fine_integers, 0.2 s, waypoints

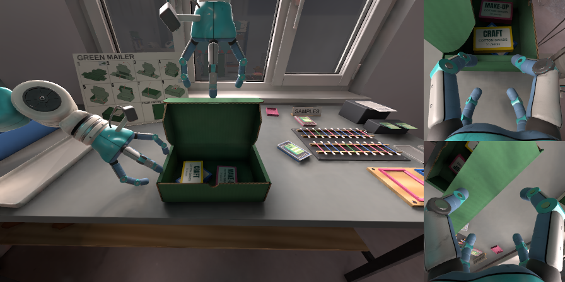R 494 -3 969, 9 0 -100, 100 -1 9, 98, tips 0 -56 123, 56 0 123, 0 55 123, -56 0 123. L 411 139 796, 1 -70 -71, -70 -51 50, 67, tips 0 41 123, 41 0 122, 0 -39 123, -39 0 123. Base. Head 0 35. Camera 164 0 1041, 82 0 -57, 0 -100 0
49434,-275,96907,21827,21709,1048,9774,0,-5586,12328,5571,0,12326,0,5528,12325,-5552,0,12330,41103,13907,79587,22184,-9017,3889,6740,0,4144,12311,4075,0,12245,0,-3935,12287,-3930,0,12276,0,0,0,-9,6105

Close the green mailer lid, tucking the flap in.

47986,-371,95470,21904,21796,855,9769,0,-5603,12326,5603,0,12322,0,5523,12291,-5536,0,12305,40887,13992,78570,22412,-9068,3707,4634,0,3445,12211,3082,0,12144,0,-3075,12185,-3070,0,12174,22,0,0,-5,6106
